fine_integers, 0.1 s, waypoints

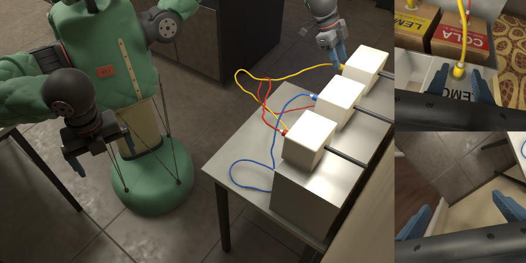R 728 -135 412, 0 0 -100, 0 100 0, 110. L 629 666 287, 45 19 -87, -39 92 0, 40. Base. Camera 1216 -80 974, -62 22 -76, 44 89 -10
72829,-13487,41169,-1,-31384,35,11000,62925,66614,28695,-5294,25777,1382,4010,0,0,0

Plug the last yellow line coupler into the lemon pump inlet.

72752,-13489,41232,-2,-31405,17,11000,59704,65809,32047,-5404,25702,1521,4010,5,-74,-10
